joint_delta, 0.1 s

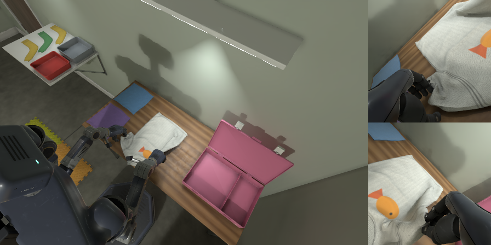R joints -2 -5 -16 124 -5 -81 5, 388 -105 127, 2 1 -100, 98 20 2, 0, tips 15 37 125, 22 51 126, 4 50 125, -12 47 122, -28 49 109. L joints 3 -16 6 112 15 -60 -22, 385 210 29, 3 0 -100, -98 18 -3, 40, tips 15 -19 124, 21 -74 125, 4 -75 125, -12 -75 122, -27 -77 109. Torso joints 605. Base. Camera 184 -383 1161, 43 25 -87, 59 -81 6

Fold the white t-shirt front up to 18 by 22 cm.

Rt505536481i497480490m501490494r500500500l500500500 L497529504531504441498501t500501500i500500500m500499500r500500500l500500500 B500500500
